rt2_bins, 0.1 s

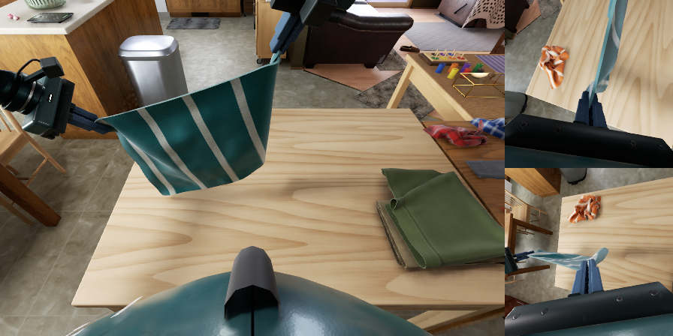R 534 -45 1258, 36 35 -86, 29 -92 -25, 3. L 531 331 1086, 36 -48 -80, -93 -9 -36, 3. Base. Head 0 48. Camera 108 0 1420, 67 0 -74, 0 -100 0

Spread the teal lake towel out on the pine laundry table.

0 133 127 118 134 129 123 255 132 133 136 135 124 129 255 128 128 128 128 128
